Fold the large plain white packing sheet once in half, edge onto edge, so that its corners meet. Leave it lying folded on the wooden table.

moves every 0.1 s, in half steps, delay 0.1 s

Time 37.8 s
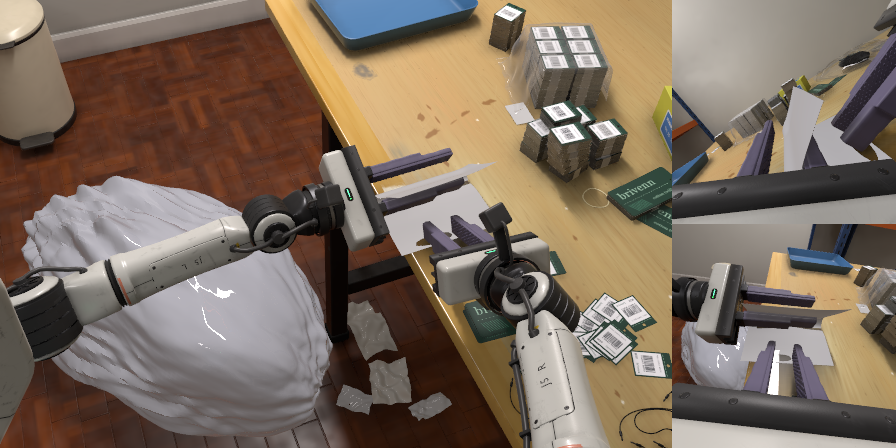C549 R534690417476549584596500528028e540641288 L540682437593500538534541416032e411685377

L500500500
L500504492
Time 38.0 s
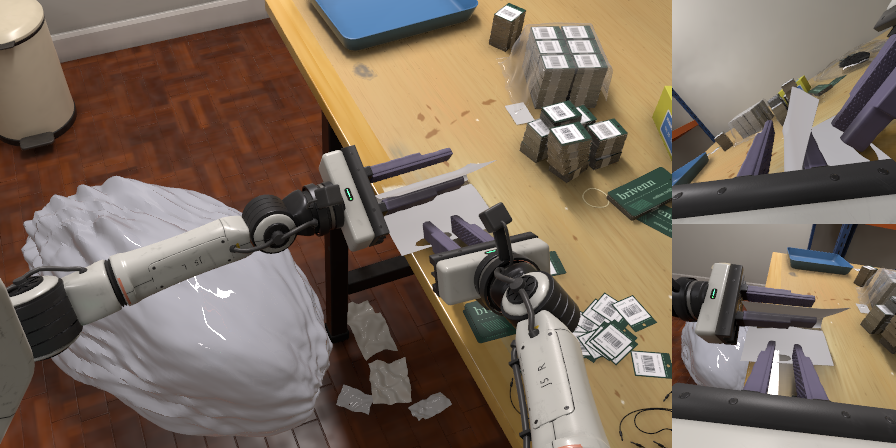C549 R534690417476549584596500528028e540641288 L540681437593500538534541416032e411685377

L487504484
L470502487
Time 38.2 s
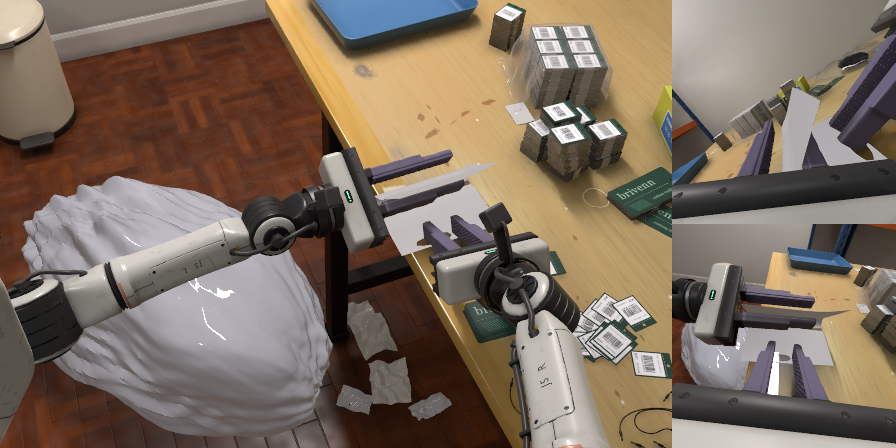C549 R534690417476549584596500528028e540641288 L540682434593500537533541415032e410690376

L449498494
L431498478
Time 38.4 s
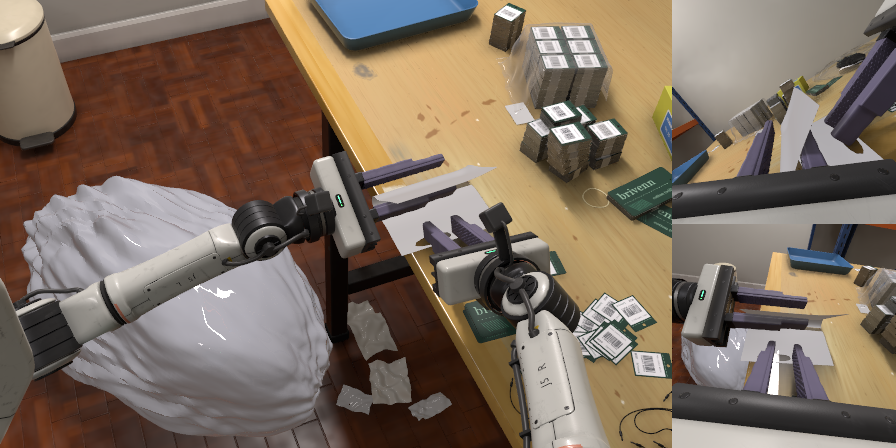C549 R534690417476549584596500528028e540641288 L534682433593500538534541415032e406698376

L414500469
L407502465
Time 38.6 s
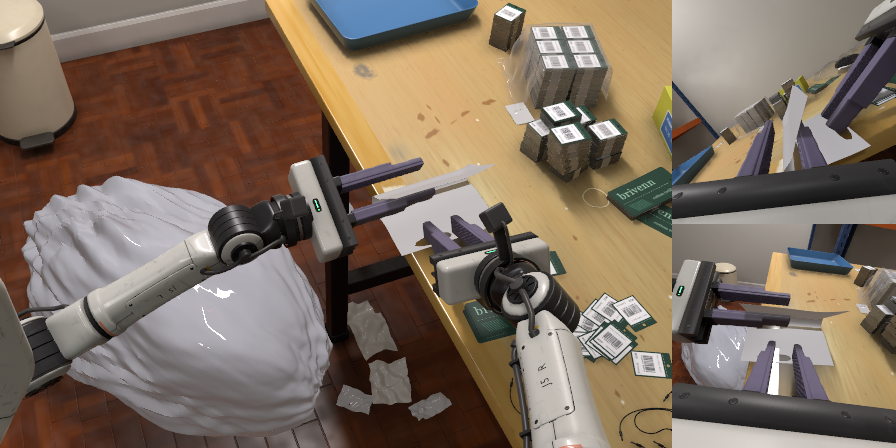C549 R534690417476549584596500528028e540641288 L525682430592500538535541416032e399709375

R508510500 L413500465499500499508
R527510507 L423498466496500499500
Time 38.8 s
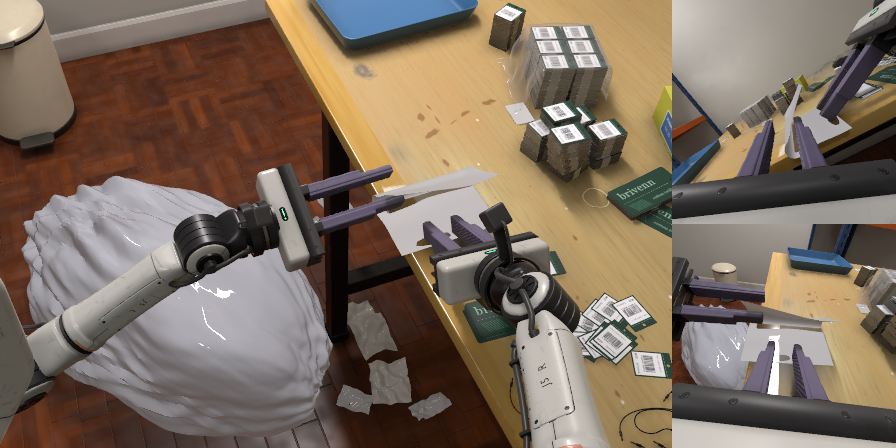C549 R535690417476549584596500528028e540641288 L515681427592500538535540416032e392716374

R537510512 L434496475490502496540
R530510510 L448492487485502493540
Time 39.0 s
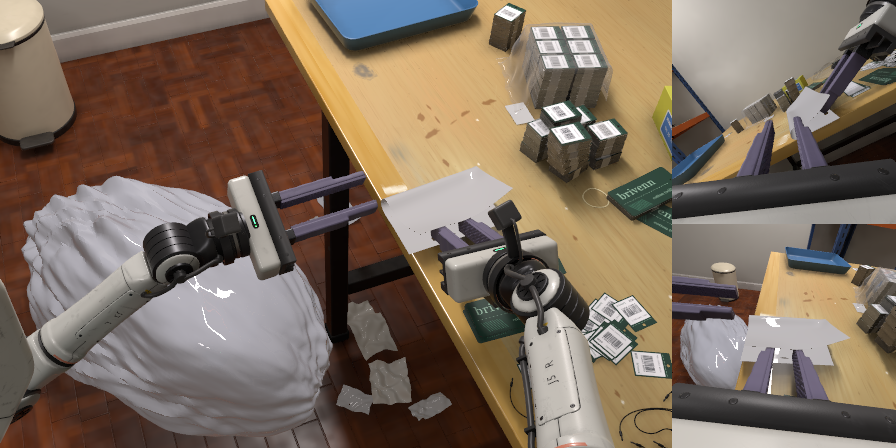C549 R539690418475549584596500528028e541642290 L507681424592500539536537414032e386721372

R520506506 L462488495480502491540
R511500503 L475488502479502493540
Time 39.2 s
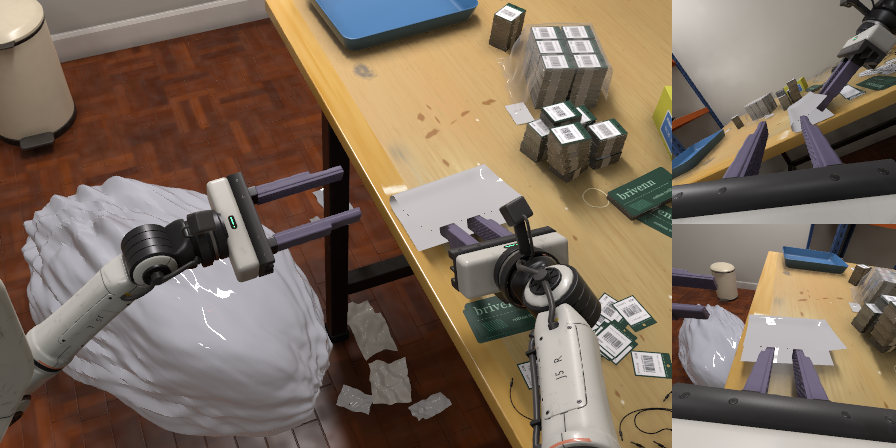C549 R541690419475549583596500528028e541643291 L502679423592500538537529412072e384723372

R506494494 L484492504483500494540
R506492477 L494494503492500497540
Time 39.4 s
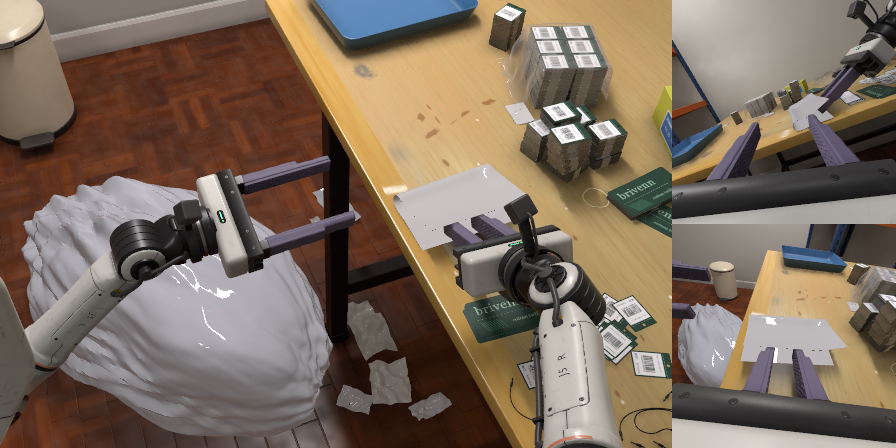C549 R541689419475550583596500528028e540643290 L500678424592500538537522410099e384723371

R512492458 L500498500499500499529
R519494439 L500498500500500500500
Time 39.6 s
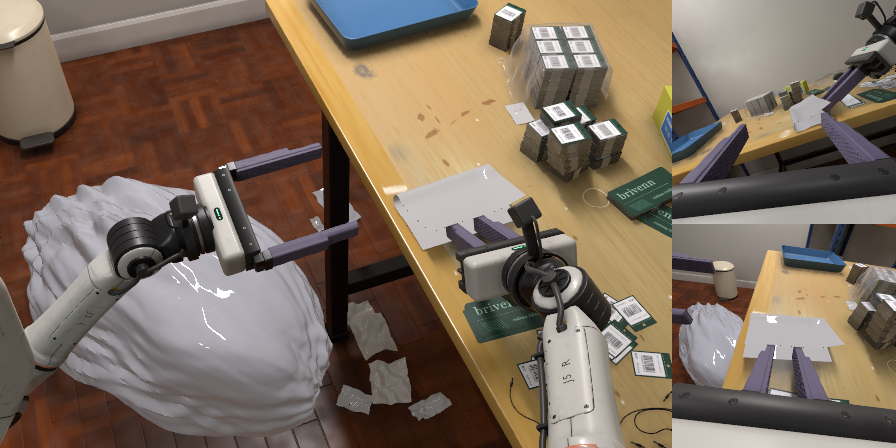C549 R543688414476550583596500528028e541642286 L500678424592500538537521410128e384723371

R521484430500500500540
R521466430500500500540
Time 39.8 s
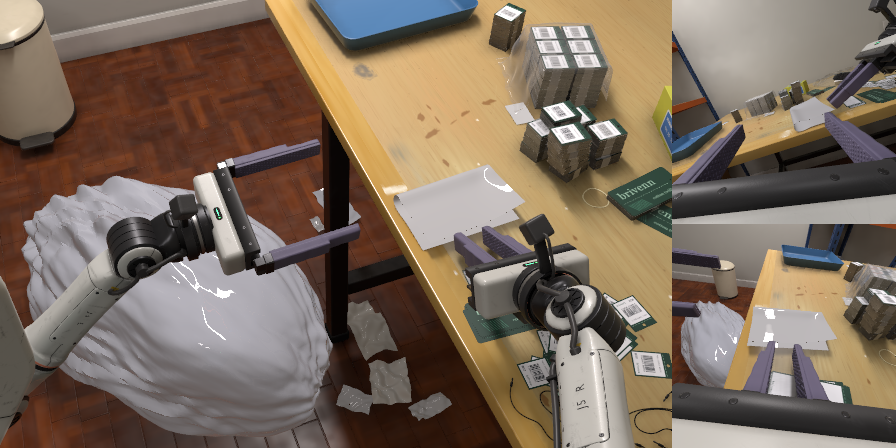C549 R545687406476550583596500528028e543642278 L500678424592500538537521410128e384723371

R518448438499500501540
R513434451499498501540
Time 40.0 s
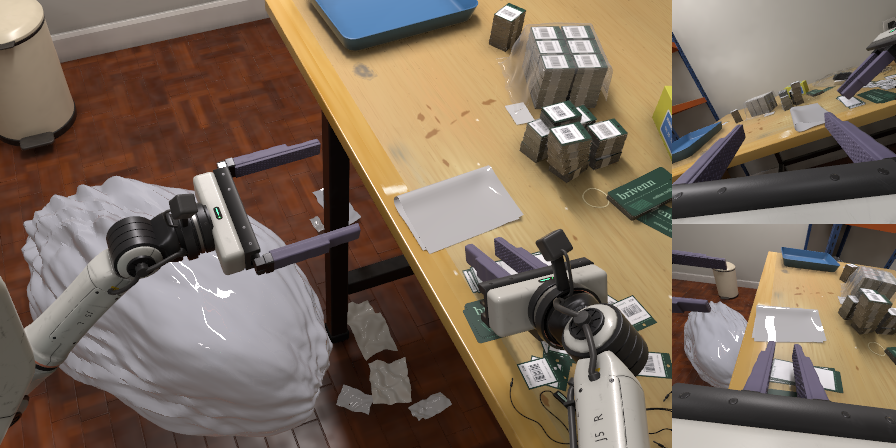C549 R547681399476550583596500528036e542641271 L500678424592500538537521410128e384723371

R509440466500498500540
R504468485499500499540
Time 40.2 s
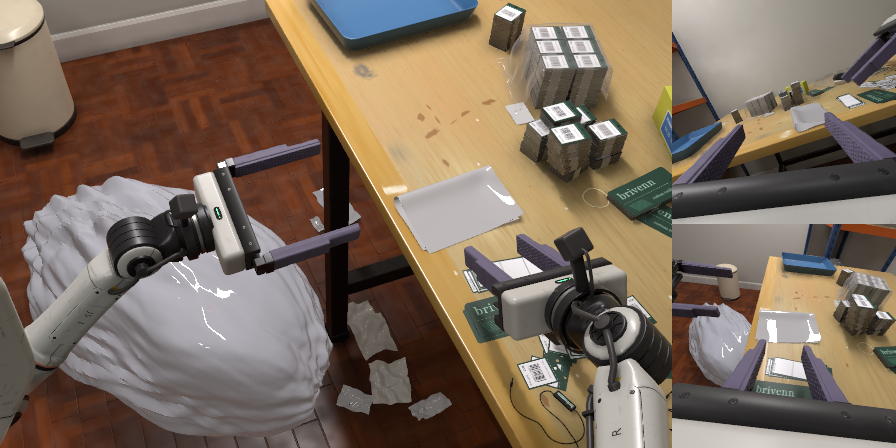C549 R548674395475549583596500528076e542640268 L500678424592500538537521410128e384723371

R503492497499500499540 L501502501
R500500503500500500532
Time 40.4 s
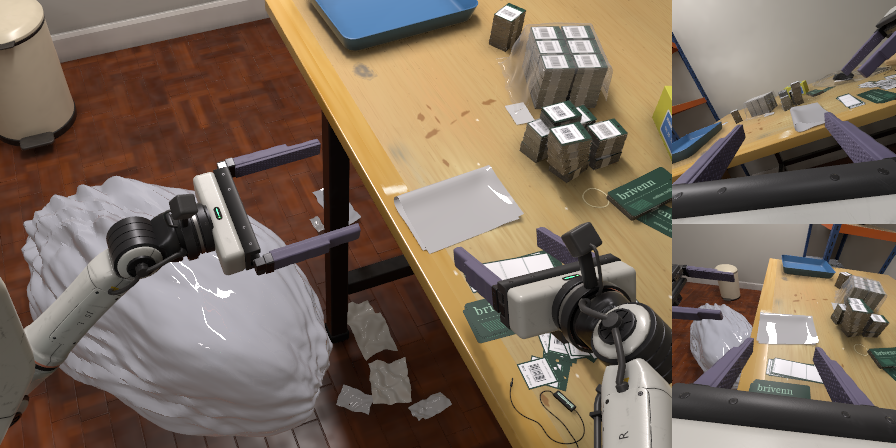C549 R548673395476550583596500528115e541639267 L500678424592500538537521410128e384723371

L500500500
hold
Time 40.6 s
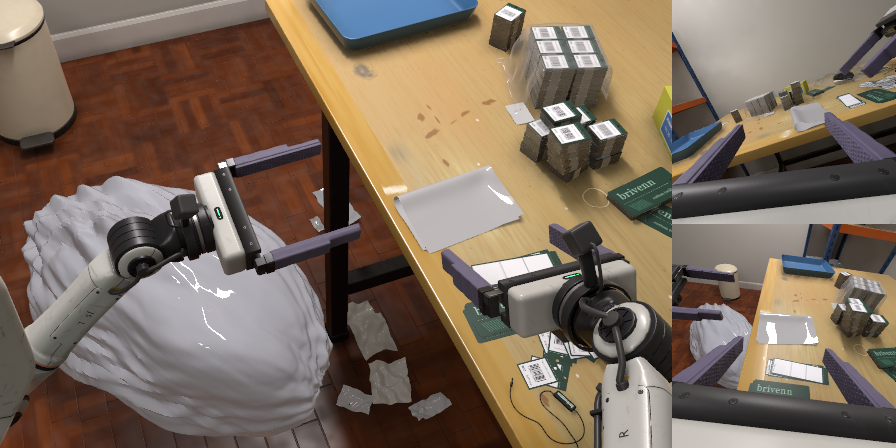C549 R548673395476550583596500528128e541639268 L500678424592500538537521410128e384723371

R500500500
hold
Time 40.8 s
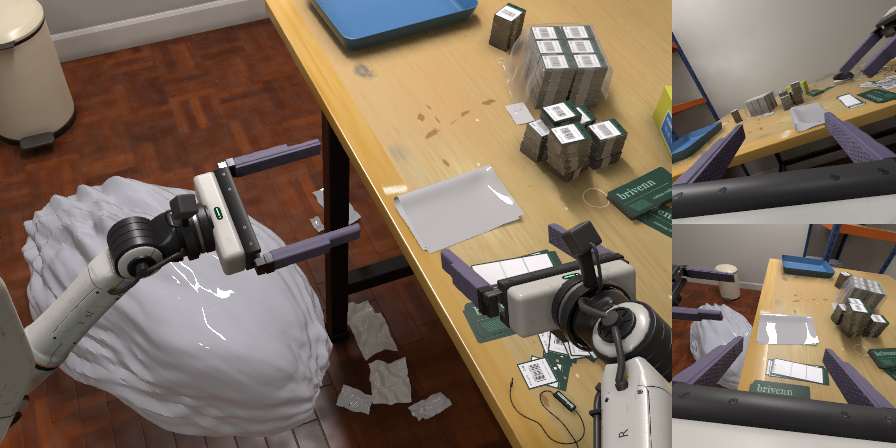C549 R548673395476550583596500528128e542639268 L500678424592500538537521410128e384723371

hold
hold
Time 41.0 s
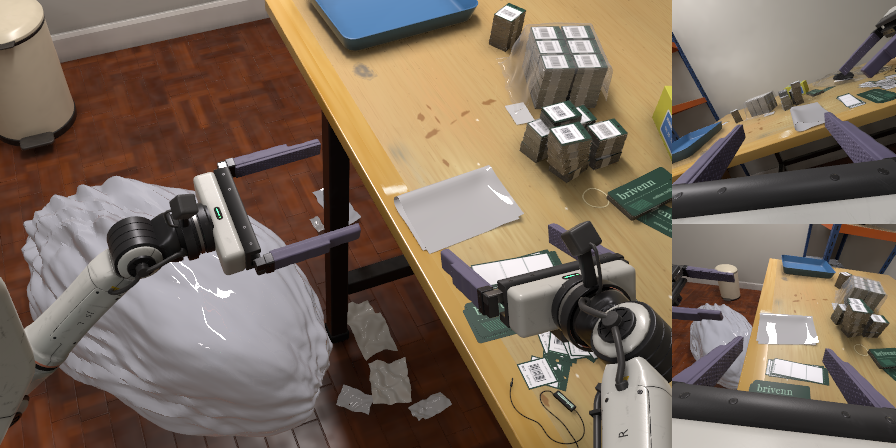C549 R548673395476550583596500528128e542639268 L500678424592500538537521410128e384723371

hold
hold
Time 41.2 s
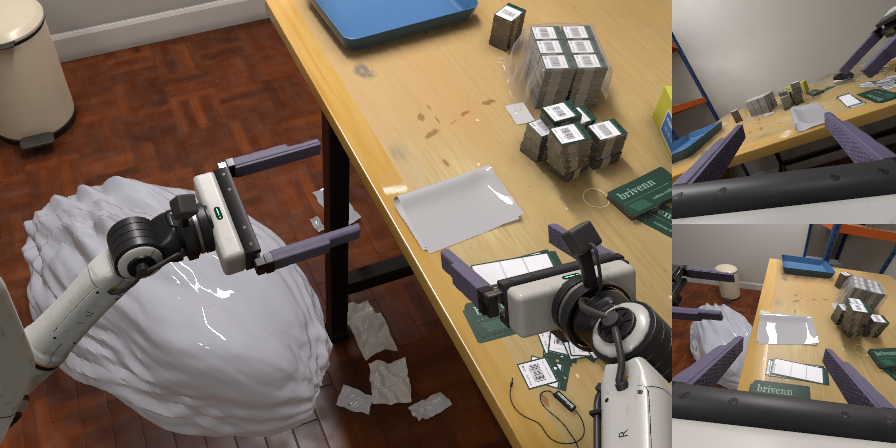C549 R548673395476550583596500528128e542639268 L500678424592500538537521410128e384723371

hold
hold
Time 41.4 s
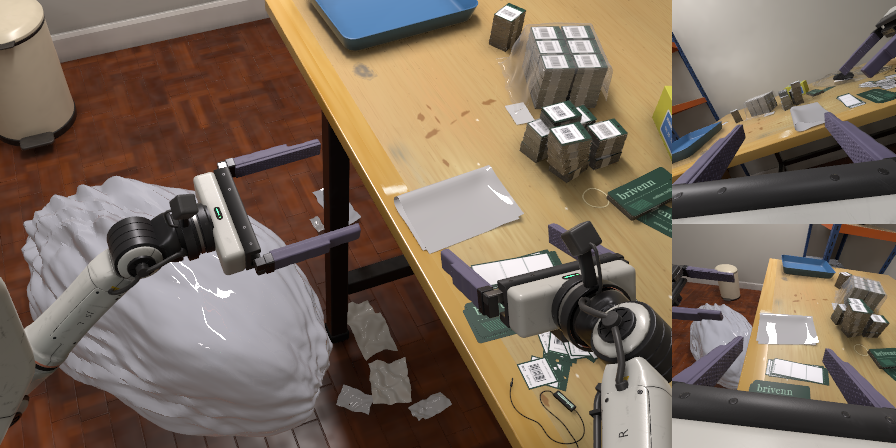C549 R548673395476550583596500528128e542639268 L500678424592500538537521410128e384723371

done
